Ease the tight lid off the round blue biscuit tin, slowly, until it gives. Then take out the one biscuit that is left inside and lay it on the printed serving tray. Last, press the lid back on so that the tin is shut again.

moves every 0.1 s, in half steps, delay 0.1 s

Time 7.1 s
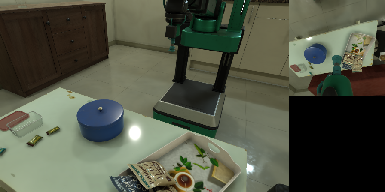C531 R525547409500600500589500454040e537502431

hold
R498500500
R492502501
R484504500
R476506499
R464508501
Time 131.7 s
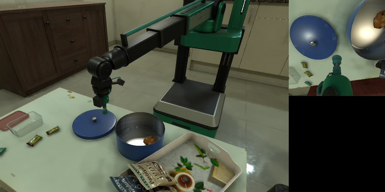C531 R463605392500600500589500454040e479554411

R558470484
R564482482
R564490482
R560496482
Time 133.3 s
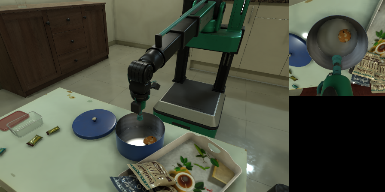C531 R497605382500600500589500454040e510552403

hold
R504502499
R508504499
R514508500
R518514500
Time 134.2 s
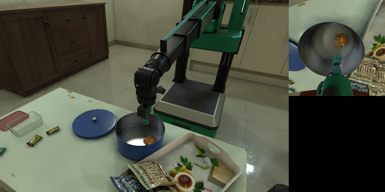C531 R504610382500600500589500454040e515556404

R520538499
R516540500
R510538501
R506536499
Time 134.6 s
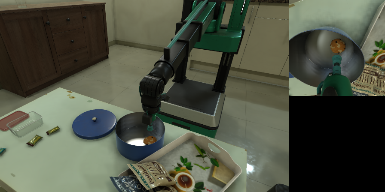C531 R508619382500600500589500454040e519563404

R504532499
R504526501
R502518502
R500512500
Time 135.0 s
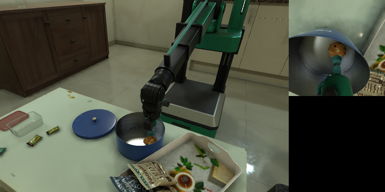C531 R509625382500600500589500454040e520569404

hold
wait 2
R500500500500500500460
R500502500
R500506500
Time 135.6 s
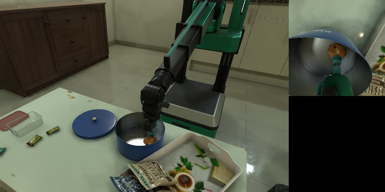C531 R509626382500600500589500454040e520571404

R500508500
R500508500
R500510500
R500512502
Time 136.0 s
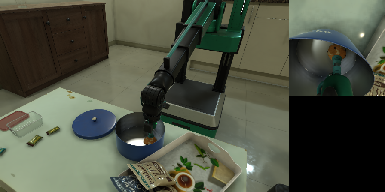C531 R509628382500600500589500454000e520572404

R500512502
R500512500
R500514500
R500514500
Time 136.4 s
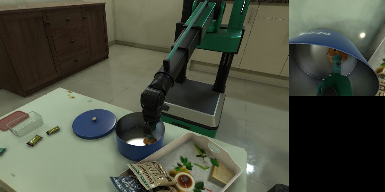C531 R509630383500600500589500454000e520574404

R500512500
R500510502
R502508502
R500506500
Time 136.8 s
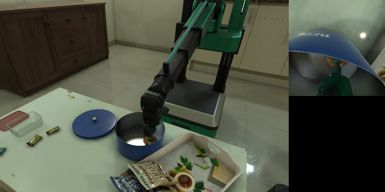C531 R509633383500600500589500454000e520577404

R500504500
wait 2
R500502500
R500500500
R500494500
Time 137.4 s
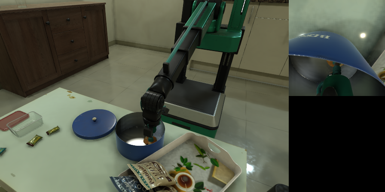C531 R509633383500600500589500454000e520577404

R500486500
R500478500
R500474500
R500470500
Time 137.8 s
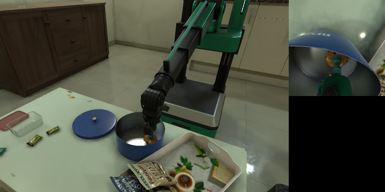C531 R509630383500600500589500454000e520575404

R500466498
R500462498
R502458500
R502456500
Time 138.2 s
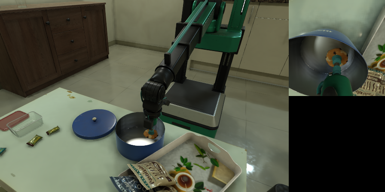C531 R509622383500600500589500454000e520568404

R504452498
R506450497
R509446495
R515446490
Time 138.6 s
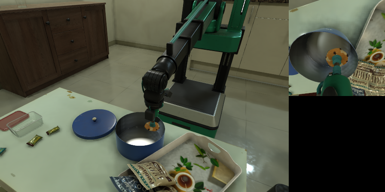C531 R510611382500600500589500454000e521559404

R522450485
R533454478
R541460473
R548472468
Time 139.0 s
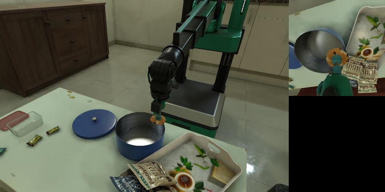C531 R516601378500600500589500454000e526549401

R554486465
R554500465
R554508465
R552516465
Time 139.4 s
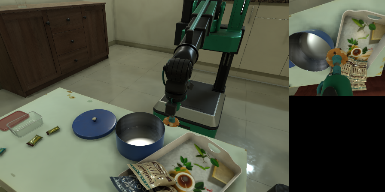C531 R527598371500600500589500454000e535546395

R550522465
R547528470
R545532474
R539536477
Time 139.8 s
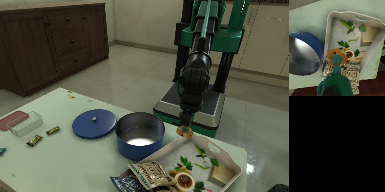C531 R538604364500600500589500454000e545550388

R533538478
R528542480
R524542485
R519542488
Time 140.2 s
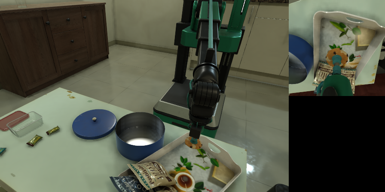C531 R545612359500600500589500454000e551558383

R513540490
R509538495
R507534495
R503530496
